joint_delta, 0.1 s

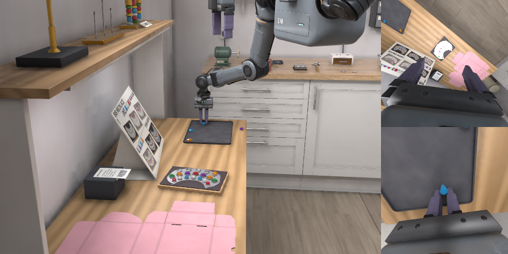R joints -3 17 71 62 -35 -75 75, 167 -678 21, 0 0 -100, 92 -38 0, 17. L joints 135 3 -100 113 -63 37 -155, 316 -57 539, 0 0 -100, 0 100 0, 94. Torso joints 615. Base. Camera 856 1317 709, -28 -90 -32, -95 30 -1

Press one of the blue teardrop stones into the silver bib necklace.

R500500500500500500500483 B500500500
